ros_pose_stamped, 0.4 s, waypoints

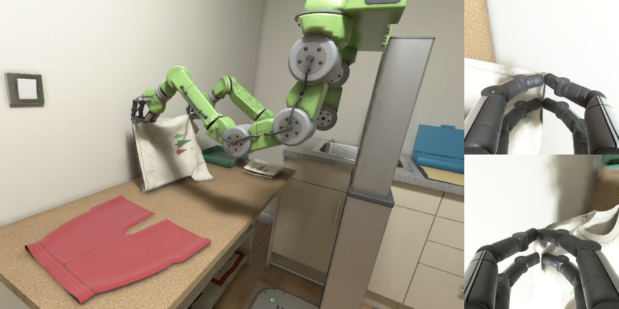R 716 -153 297, 78 -1 -63, -62 -13 -77, 0, tips 18 -10 144, 18 4 142, -18 7 143, -18 -8 144. L 716 188 306, 77 0 -63, 63 0 77, 0, tips 19 9 144, 18 -5 142, -18 -7 143, -18 8 144. Base. Camera -44 867 466, 43 -86 -28, -88 -47 10
right_pose: {position: {x: 0.7157, y: -0.1529, z: 0.2970}, orientation: {x: -0.677, y: 0.597, z: -0.325, w: 0.282}}
right_gripper: {position: 0.0000}
right_thumb: {thumb_x: 0.0180, thumb_y: -0.0103, thumb_z: 0.1440}
right_index: {index_x: 0.0184, index_y: 0.0040, index_z: 0.1418}
right_middle: {middle_x: -0.0184, middle_y: 0.0071, middle_z: 0.1427}
right_ring: {ring_x: -0.0184, ring_y: -0.0082, ring_z: 0.1438}
left_pose: {position: {x: 0.7164, y: 0.1876, z: 0.3060}, orientation: {x: 0.640, y: 0.637, z: 0.303, w: 0.304}}
left_gripper: {position: 0.0000}
left_thumb: {thumb_x: 0.0187, thumb_y: 0.0093, thumb_z: 0.1440}
left_index: {index_x: 0.0184, index_y: -0.0047, index_z: 0.1417}
left_middle: {middle_x: -0.0184, middle_y: -0.0071, middle_z: 0.1430}
left_ring: {ring_x: -0.0184, ring_y: 0.0084, ring_z: 0.1438}
base: {forward: 0.0000, left: 0.0000, turn_left: 0.000}

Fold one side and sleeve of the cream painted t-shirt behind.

right_pose: {position: {x: 0.7349, y: -0.1525, z: 0.3543}, orientation: {x: -0.637, y: 0.593, z: -0.362, w: 0.333}}
right_thumb: {thumb_x: 0.0188, thumb_y: 0.0176, thumb_z: 0.1267}
right_index: {index_x: 0.0184, index_y: -0.0302, index_z: 0.1162}
right_middle: {middle_x: -0.0184, middle_y: -0.0297, middle_z: 0.1159}
right_ring: {ring_x: -0.0184, ring_y: 0.0305, ring_z: 0.1151}
left_pose: {position: {x: 0.7353, y: 0.1871, z: 0.3633}, orientation: {x: 0.618, y: 0.615, z: 0.346, w: 0.347}}
left_thumb: {thumb_x: 0.0186, thumb_y: -0.0188, thumb_z: 0.1258}
left_index: {index_x: 0.0184, index_y: 0.0295, index_z: 0.1161}
left_middle: {middle_x: -0.0184, middle_y: 0.0298, middle_z: 0.1158}
left_ring: {ring_x: -0.0184, ring_y: -0.0305, ring_z: 0.1155}
base: {forward: 0.0000, left: 0.0001, turn_left: 0.000}
